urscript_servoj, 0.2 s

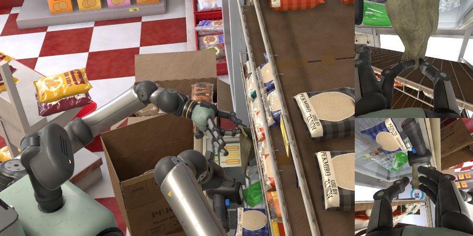R joints -11 115 66 141 -73 26 60, 416 -221 1007, 57 23 -79, -38 93 0, 19, tips 0 -19 145, 23 17 147, 0 18 147, -23 17 147. L joints 70 26 -47 92 -49 3 -18, 649 -97 969, 30 -92 -24, 95 31 -1, 2, tips 0 16 147, 23 -90 139, 0 -4 142, -23 -104 128. Torso joints 478. Camera -379 -1018 2109, 52 60 -61, 69 -71 -11
servoj([-0.1873, 2.0000, 1.1548, 2.4563, -1.2704, 0.4606, 1.0509]) # right
rq_move(217) # right
set_thumb([0.000, -0.019, 0.145]) # right
set_index([0.023, 0.017, 0.147]) # right
set_middle([0.000, 0.018, 0.147]) # right
set_ring([-0.023, 0.017, 0.147]) # right
servoj([1.2253, 0.4513, -0.8274, 1.6061, -0.8622, 0.0509, -0.3088]) # left
rq_move(251) # left
set_thumb([0.000, 0.016, 0.147]) # left
set_index([0.023, -0.090, 0.139]) # left
set_middle([0.000, -0.004, 0.142]) # left
set_ring([-0.023, -0.104, 0.128]) # left
set_torso([0.478])

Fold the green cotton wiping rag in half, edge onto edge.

servoj([-0.1870, 1.9991, 1.1548, 2.4562, -1.2703, 0.4612, 1.0501]) # right
set_thumb([0.000, -0.020, 0.145]) # right
servoj([1.3967, 0.3843, -0.8862, 1.4782, -1.0200, 0.0521, -0.2515]) # left
rq_move(255) # left
set_thumb([0.000, 0.011, 0.145]) # left
set_middle([0.000, 0.001, 0.140]) # left
